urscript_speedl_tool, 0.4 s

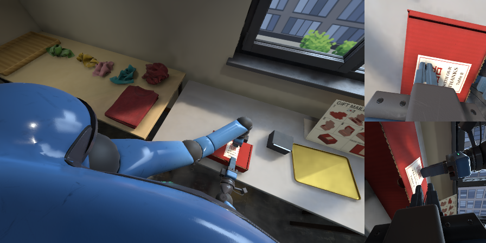R 283 775 230, 41 20 89, 9 -98 18, 12. L 333 798 335, 14 99 -6, -42 1 -91, 3. Base. Camera 1656, 0 85 53, 100 0 0

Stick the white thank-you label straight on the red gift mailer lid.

speedl(in_tool([-0.074, 0.024, -0.007, -0.23, 0.02, 0.00]), a=5) # right
rq_move(185) # right
speedl(in_tool([0.000, 0.000, 0.000, 0.00, 0.00, 0.00]), a=5) # left
rq_move(237) # left
set_base([0.000, 0.000, 0.000])
